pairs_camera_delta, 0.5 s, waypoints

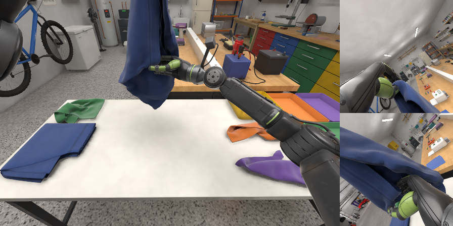R -62 -172 511, -99 6 -8, -11 -61 78, 49, tips 15 15 124, 21 79 125, 4 79 125, -13 80 121, -28 82 109. L -58 -431 332, 0 0 100, 0 100 0, 0, tips 16 -42 123, 21 -58 125, 4 -56 124, -13 -52 122, -28 -55 109. Base. Head 0 38. Camera 560, 0 -79 -62

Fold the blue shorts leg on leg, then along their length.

R: position x=+3 y=-19 z=-12 rotation rx=+0.1 ry=+0.0 rz=-0.1 grip=+1 thumb thumb_x=+0 thumb_y=+0 thumb_z=+0 index index_x=+0 index_y=+0 index_z=+0 middle middle_x=+0 middle_y=+0 middle_z=+0 ring ring_x=+0 ring_y=+0 ring_z=+0 little little_x=+0 little_y=-1 little_z=+0 | L: position x=+0 y=+0 z=-1 rotation rx=+0.1 ry=+0.0 rz=+0.0 grip=-1 thumb thumb_x=+1 thumb_y=-11 thumb_z=-4 index index_x=-1 index_y=+8 index_z=-3 middle middle_x=+0 middle_y=+2 middle_z=-1 ring ring_x=+0 ring_y=+0 ring_z=+0 little little_x=+0 little_y=+0 little_z=+0 | head pan=+0.0 tilt=+0.2
